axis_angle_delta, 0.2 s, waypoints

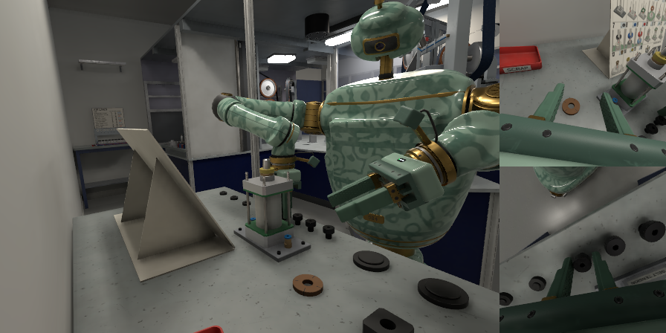R 382 -143 872, 1 0 -100, 38 92 0, 30. L 532 111 985, 60 -67 -44, -74 -67 0, 57. Base. Camera 893 317 1125, -64 -74 -18, -75 66 -5

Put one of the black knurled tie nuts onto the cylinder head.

right position: 0.0 0.0 0.0; rotation: 0.35 -0.93 -0.14 0.1; gripper: 0.0
left position: 0.0 0.0 0.0
base: 0.0 0.0 0.0
